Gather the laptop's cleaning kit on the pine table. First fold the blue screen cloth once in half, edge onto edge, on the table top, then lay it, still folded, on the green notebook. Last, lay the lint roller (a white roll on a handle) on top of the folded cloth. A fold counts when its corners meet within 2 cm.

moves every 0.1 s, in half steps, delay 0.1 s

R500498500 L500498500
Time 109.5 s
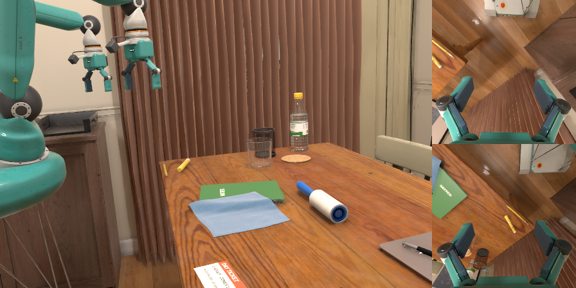C512 R448518525500600500417500556096e389441488 L393522603500600500417500556096e323450590

R502500492
R507504483500502500495
R517510466500504500500
R528518447500506500494
R536526430500510500500
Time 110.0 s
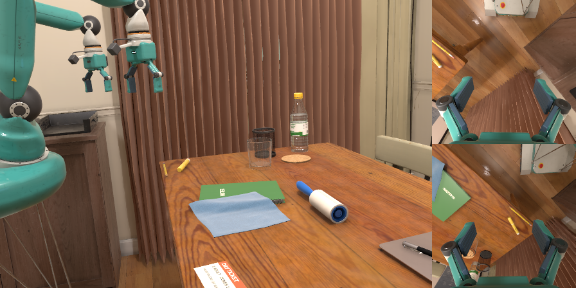C512 R450520522500600500418500558091e389441489 L393522603500600500417500556096e323450590

R542530420500510500494
R544530417498510499500
R544530417498510499495
R545530415498510499500
R545530415498510499494
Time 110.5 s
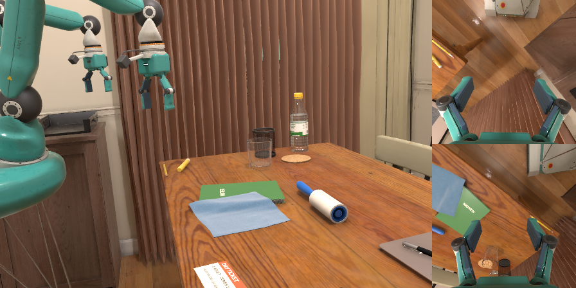C512 R462530498499600501424499565076e396443490 L393522603500600500417500556096e323450590

R545530415498510499500
R545532415499512497494
R546532416499512497500
R546532416498510499495
R544532417498510499500
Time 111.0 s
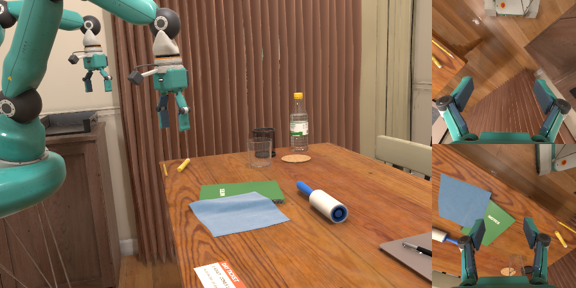C512 R473538478500600501431499572065e409450487 L393522603500600500417500556096e323450590

R544532417498510499495
R546530416498510499500
R546532416498510499496
R542530420498510499500
R538526427498510499500
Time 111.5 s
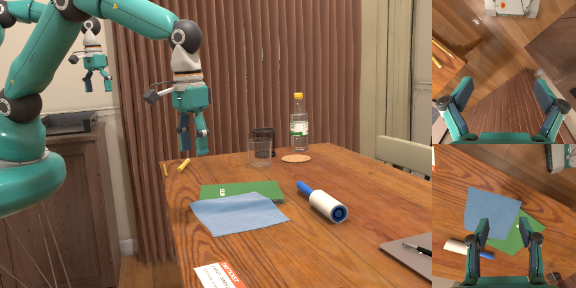C512 R487549452500600500439500579052e423463479 L393522603500600500417500556096e323450590

R530520444498508499500 L498496499
R521514464
R511506481501502498500
R504498493501502498503
R499496497498500499503
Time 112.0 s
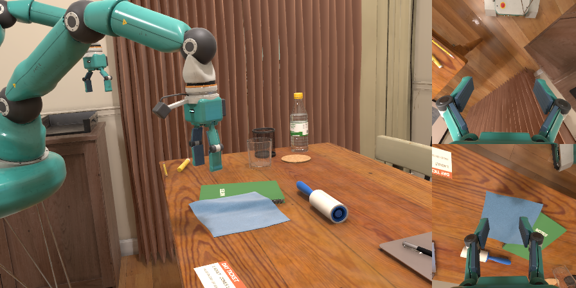C512 R493553441500600501443499582051e431476472 L393522603500600500417500556096e323450590

R500496500498500499503
R499496502500500500495
hold
R500498500
hold
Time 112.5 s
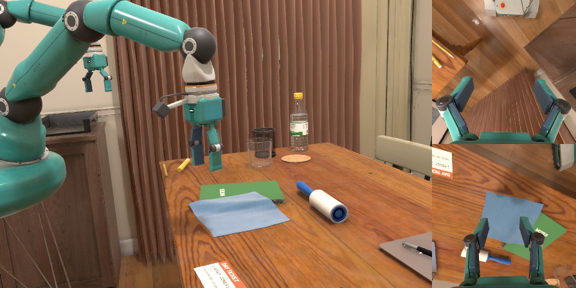C512 R493553441500600500443500582053e430476472 L393522603500600500417500556096e323450590

hold
hold
hold
hold
R499494497
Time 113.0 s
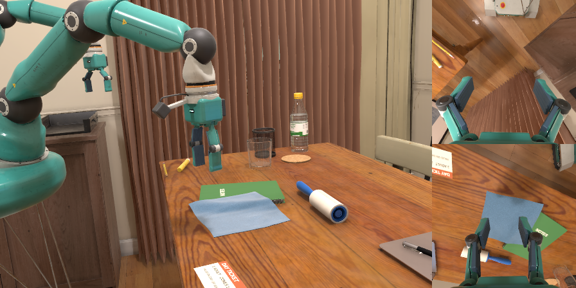C512 R493553441500600500443500582050e430476472 L393522603500600500417500556096e323450590

hold
hold
R502498501
R505510503
R510528506
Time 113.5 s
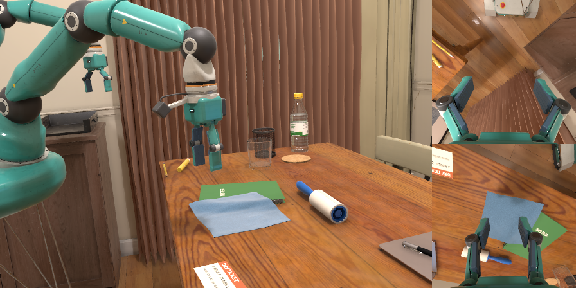C512 R493553441500600500443500582050e431476472 L393522603500600500417500556096e323450590

R518552508
R525570512
R526578515
R524574514
R516562509
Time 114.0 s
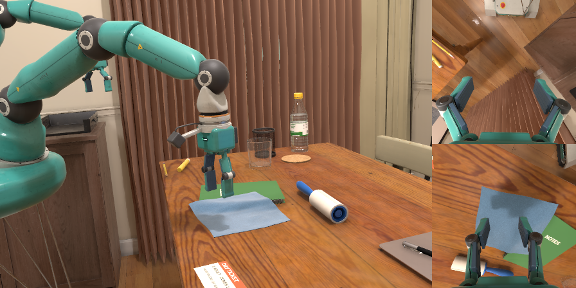C512 R499571444500600500443500582050e436486472 L393522603500600500417500556096e323450590

R510548503
R504538500
R500532500
R500524500
R500516500
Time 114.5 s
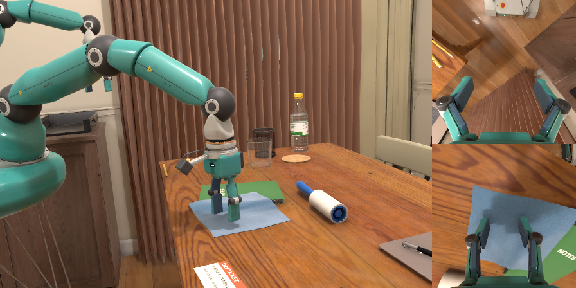C512 R500583445500600500443500582050e440495471 L393522603500600500417500556096e323450590

hold
R498498499
hold
hold
hold
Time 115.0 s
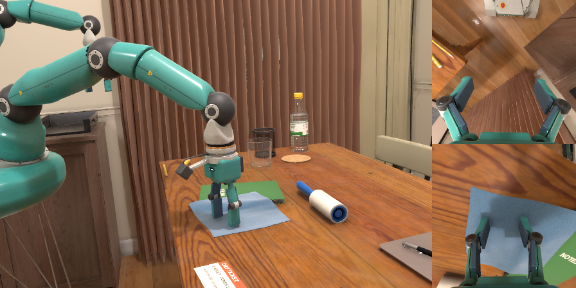C512 R500585445500600500443500582050e441496471 L393522603500600500417500556096e323450590

R500500500
hold
R500502500
R500502500
hold
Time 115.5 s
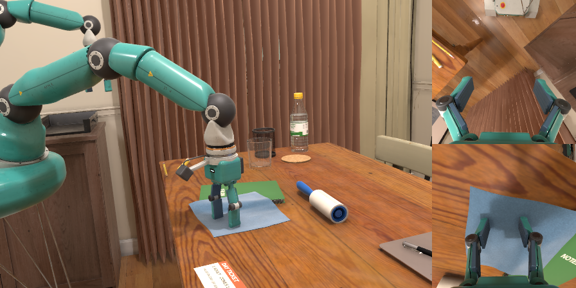C512 R501586445500600500443500582050e441497471 L393522603500600500417500556096e323450590

hold
hold
R500502500
hold
R498502499
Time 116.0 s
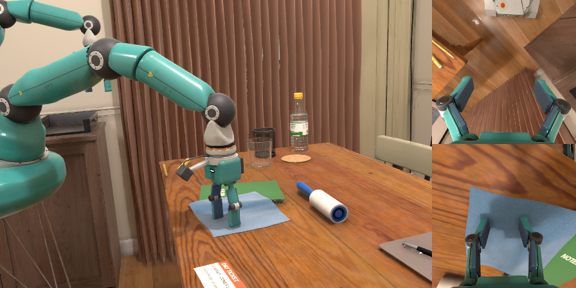C512 R501586445500600500443500582050e441497471 L393522603500600500417500556096e323450590

R494502494500504500500
R489502487499508502500
R482502476499516502500
R475502467500522500500
R470502464500524500500
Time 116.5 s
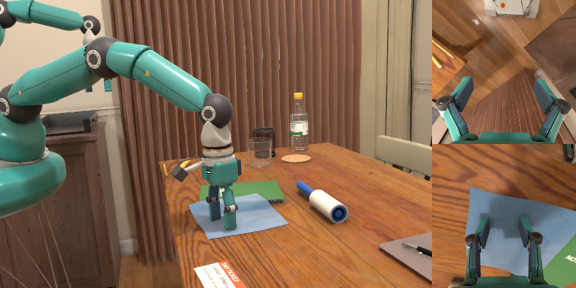C512 R498586442500600500450500587050e440496470 L393522603500600500417500556096e323450590

R470502464500524500500
R472502465500524500500
R473502466499524502500
R478502474499518502500
R485502482500512500500
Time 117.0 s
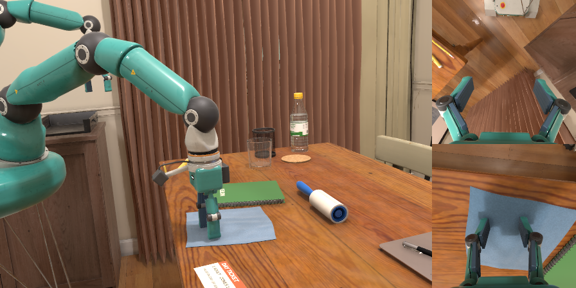C512 R491586433500600500470500595050e437494465 L393522603500600500417500556096e323450590

R492502491
R496502495499502502500
hold
hold
R500490500500500500500
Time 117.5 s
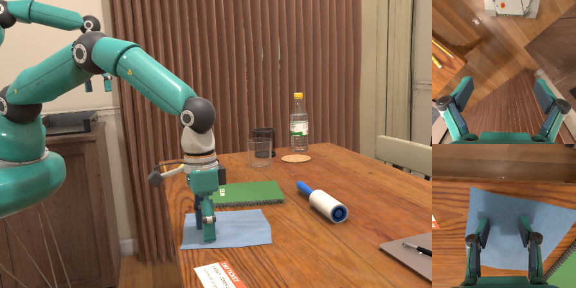C512 R490586431500600500474500597050e436493464 L393522603500600500417500556096e323450590

R498478499500502500497
R497456494501504498500
R495438485500508496489
R493422473501516491500
R489416463502522489489
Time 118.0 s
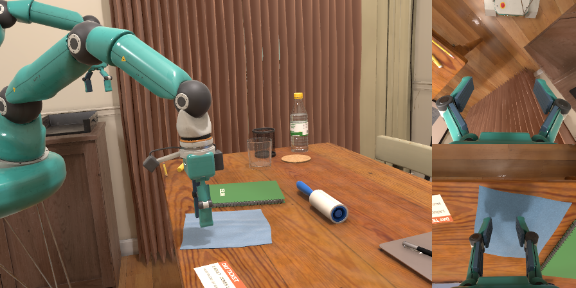C512 R489575429502600500479501598038e433488464 L393522603500600500417500556096e323450590

R487414458503524488500
R489418459503524488493
R491436467502520489500
R494458478502512492500
R497480489
